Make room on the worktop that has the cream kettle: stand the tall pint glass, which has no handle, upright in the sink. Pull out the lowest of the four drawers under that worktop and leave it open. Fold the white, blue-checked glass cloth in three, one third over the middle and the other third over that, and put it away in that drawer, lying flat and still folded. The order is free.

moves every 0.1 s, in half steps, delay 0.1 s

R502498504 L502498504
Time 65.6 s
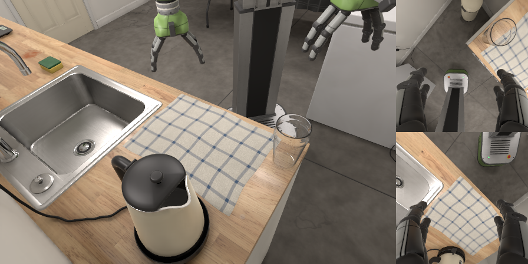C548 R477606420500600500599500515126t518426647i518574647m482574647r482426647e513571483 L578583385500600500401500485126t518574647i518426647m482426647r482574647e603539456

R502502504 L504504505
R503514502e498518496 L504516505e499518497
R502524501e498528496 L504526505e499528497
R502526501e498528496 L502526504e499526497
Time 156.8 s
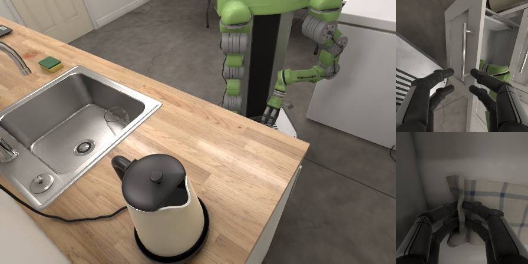C548 R518829439500600500580500440000t519490645i518506643m482508643r482491645e530726503 L576753487466582454451443434030t518523647i518477646m482477646r482523647e665716549

Rt500491502i500513504m500511503r500490502
Rt500490502i500515504m500512503r500489502
Ri500510502m500511503r500489502
Ri500504500m500509502r500491501
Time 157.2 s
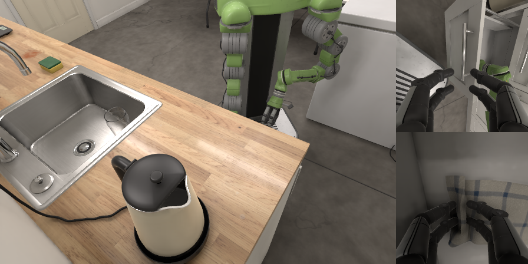C548 R518829439500600500580500440023t519481647i518519647m482518646r482483646e530726503 L576753487466582454451443434030t518523647i518477646m482477646r482523647e665716549

Ri500501500m500507502r500492502
Rt500494500i500505500m500512501r500487501
Rt500489500i500511500m500518500r500482500
Rm500519500r500482500
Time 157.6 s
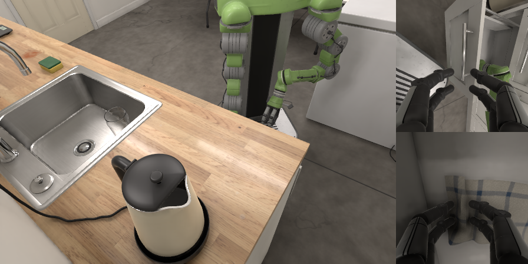C548 R518829439500600500580500440033t518475647i518524647m482527647r482473646e530726503 L576753487466582454451443434030t518523647i518477646m482477646r482523647e665716549

Rt500494500m500515500r500485500
Rm500510500
Rm500506500r500494500
Rt500504499i500494499m500497500r500503500
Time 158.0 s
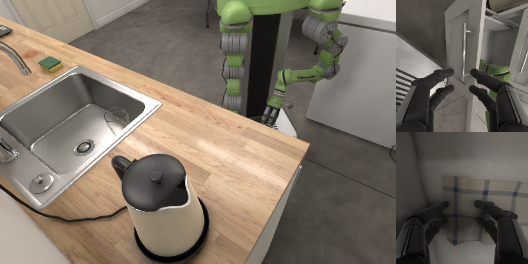C548 R518829439500600500580500440046t518469647i518531646m482537646r482463646e530726503 L576753487466582454451443434030t518523647i518477646m482477646r482523647e665716549

Rt500510497i500487497m500487498r500513498
Rt500515496i500479494m500478496r500522496
Rt500513497i500482495m500479496r500521496
Rt500506500i500492499m500490499r500510499
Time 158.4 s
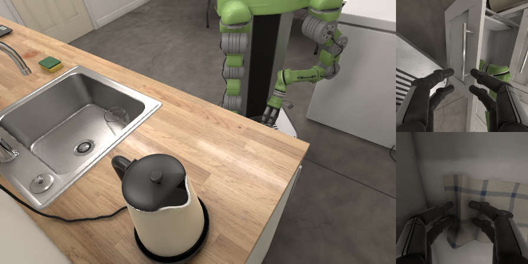C548 R519830439500600500580500440015t518482643i518513642m482519643r482480643e530726503 L576753487466582454451443434030t518523647i518477646m482477646r482523647e665716549

Ri500500502m500499501r500501501
Rt500500502i500503503m500503502r500497503
Rm500503502
Rt500500501i500502502m500503502r500497502
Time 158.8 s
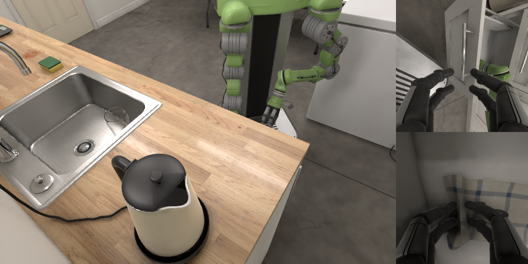C548 R518830439500600500580500440014t518484645i518513644m482518644r482481645e530726503 L576753487466582454451443434030t518523647i518477646m482477646r482523647e665716549

hold
hold
Rt500500501i500501501m500502501
Rr500498501
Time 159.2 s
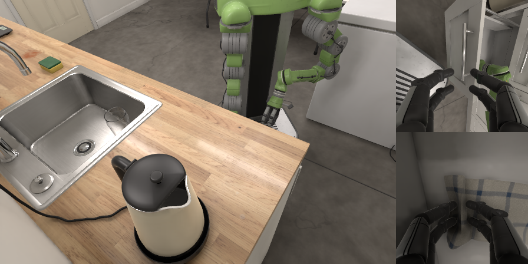C548 R518829439500600500580500440015t518484646i518515646m482519645r482480645e530726503 L576753487466582454451443434030t518523647i518477646m482477646r482523647e665716549

hold
hold
R498502503t500499500i500501500r500498501
R495502504t500492501i500507501m500507501r500493501
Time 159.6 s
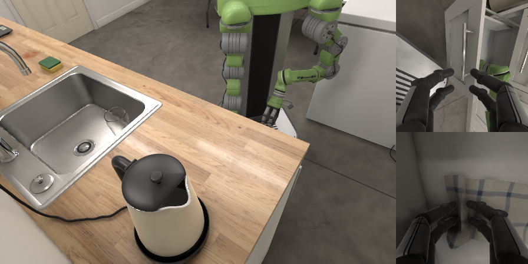C548 R518829439500600500580500440016t518484646i518516646m482520646r482480646e530726503 L576753487466582454451443434030t518523647i518477646m482477646r482523647e665716549

Rt500483501i500518501m500515501r500485501
R498502503t500479500i500522500m500518501r500482501
Rt500481500m500517501r500483501
Rt500486499m500514500r500486500
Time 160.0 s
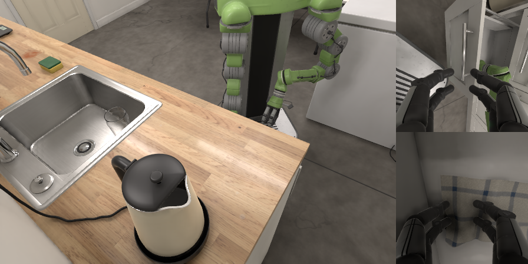C548 R518829439500600500580500440055t518464647i518535647m482534647r482466646e530726504 L576753487466582454451443434030t518523647i518477646m482477646r482523647e665716549

Rt500495500m500511500r500489500
Rt500501500i500502500
Rm500508500r500492500
Rt500503500i500495500m500496500r500504500
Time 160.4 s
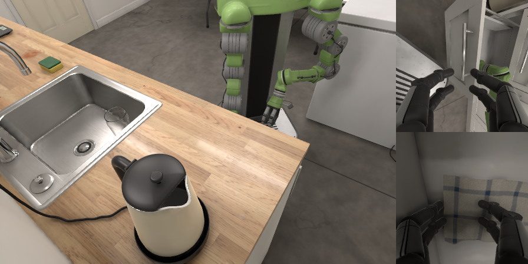C548 R518829439500600500580500440063t518460647i518538646m482540646r482461646e530726504 L576753487466582454451443434030t518523647i518477646m482477646r482523647e665716549

Rt500506499i500489499m500488499r500512499
Rt500507499i500486498m500484498r500515499
Ri500491499m500488499r500511499
Rt500504500i500495500m500493500r500506500
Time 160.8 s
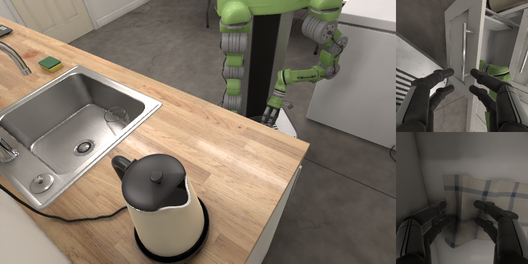C548 R518830440500600500580500440044t518466646i518527645m482528645r482473645e530726504 L576753487466582454451443434030t518523647i518477646m482477646r482523647e665716549

Rt500495501i500512502m500512502r500487502
Rt500494501m500516502r500483502
Ri500512501m500518502r500481502
Rm500513500r500486500
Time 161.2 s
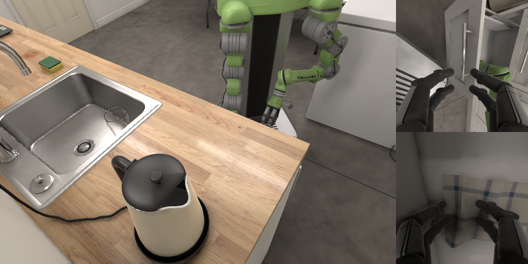C548 R518829439500600500580500440059t518462647i518537647m482539647r482461647e530726504 L576753487466582454451443434030t518523647i518477646m482477646r482523647e665716549

Rm500509500
Rm500507500
R502500501
R503478499m500506500
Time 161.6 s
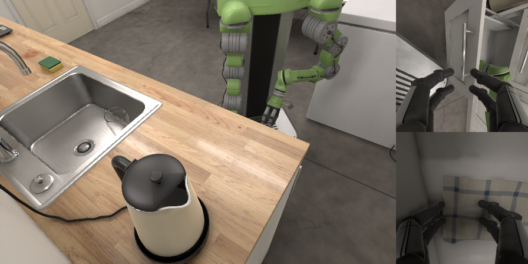C548 R518829439500600500580500440061t518461647i518538647m482541647r482459646e530726504 L576753487466582454451443434030t518523647i518477646m482477646r482523647e665716549

R507454497m500505500r500495501
R507434493m500498500r500503500
R509428494m500494500r500507500
R516418489
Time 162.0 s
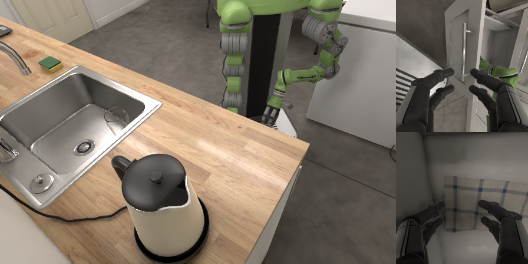C548 R519817439500600500580500440062t518461647i518539647m482544647r482457647e531725509 L576753487466582454451443434030t518523647i518477646m482477646r482523647e665716549

R526410486m500495500
R530402483r500502500
R532400483
R532398483
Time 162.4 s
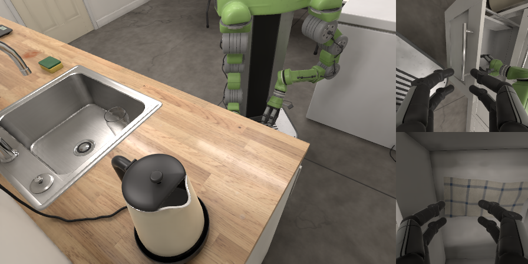C548 R525798436500600499580500440062t518461647i518539647m482539647r482460647e532722511 L576753487466582454451443434030t518523647i518477646m482477646r482523647e665716549

R533398481
R533398481503500499500
R532398483
R532398483
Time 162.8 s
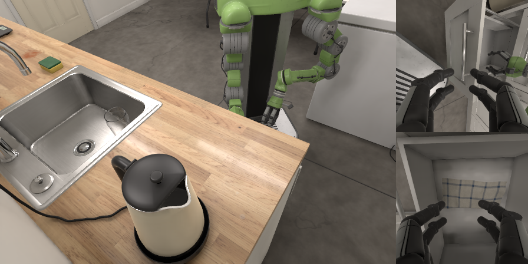C548 R532777432500600500580500440062t518461647i518539647m482539647r482461647e532717509 L576753487466582454451443434030t518523647i518477646m482477646r482523647e665716549

R532398483
R532402483
R530410483e507456471 Le500502500
R522432488
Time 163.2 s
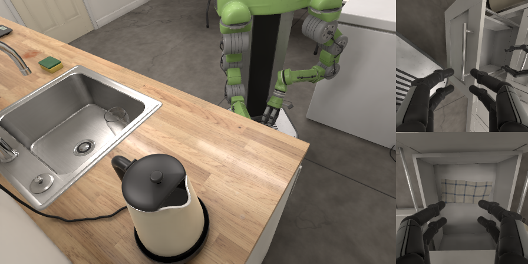C548 R538757429500600500580500440062t518461647i518539647m482539647r482461647e533710504 L576753487466582454451443434030t518523647i518477646m482477646r482523647e665716549

R514456492
R507480497
R503492499
hold
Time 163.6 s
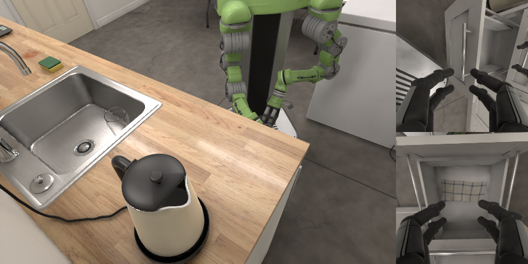C548 R540751428500600501580500440062t518461647i518539647m482539647r482461647e534707502 L576753487466582454451443434030t518523647i518477646m482477646r482523647e665716549

hold
hold
hold
hold
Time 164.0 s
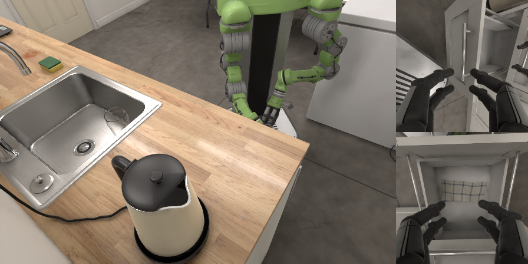C548 R540751428500600501580500440062t518461647i518539647m482539647r482461647e534707502 L576753487466582454451443434030t518523647i518477646m482477646r482523647e665716549

hold
hold
hold
hold
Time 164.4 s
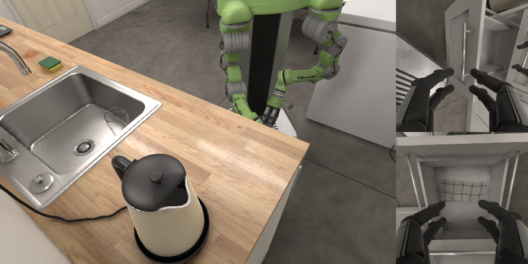C548 R540751428500600501580500440062t518461647i518539647m482539647r482461647e534707502 L576753487466582454451443434030t518523647i518477646m482477646r482523647e665716549

hold
hold
hold
hold
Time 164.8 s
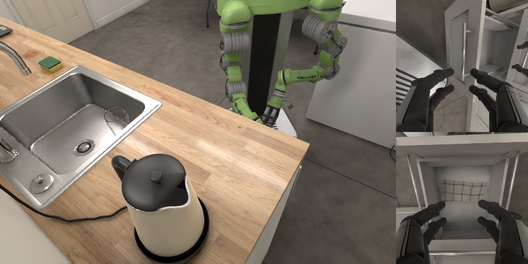C548 R540751428500600501580500440062t518461647i518539647m482539647r482461647e534707502 L576753487466582454451443434030t518523647i518477646m482477646r482523647e665716549

hold
hold
hold
hold
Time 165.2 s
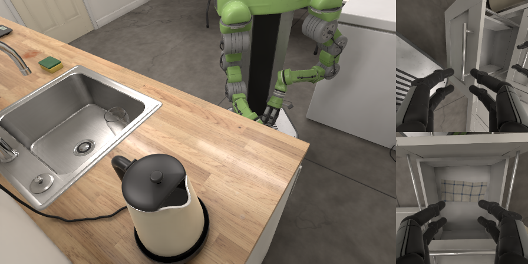C548 R540751428500600501580500440062t518461647i518539647m482539647r482461647e534707502 L576753487466582454451443434030t518523647i518477646m482477646r482523647e665716549

done
